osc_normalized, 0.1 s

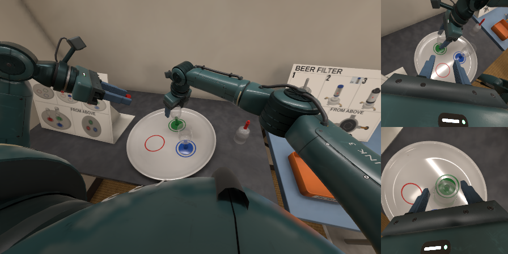R 520 193 106, 16 30 -94, 89 -47 0, 76. L 385 299 257, 53 -52 -67, -70 -72 1, 44. Base. Camera 105 18 500, 64 15 -76, 23 -97 0

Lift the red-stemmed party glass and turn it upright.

[0.000, 0.000, 0.000, 0.000, 0.000, 0.000, -0.60, 0.000, 0.000, 0.000, 0.000, 0.000, 0.000, 0.19, 0.000, 0.000, 0.000]
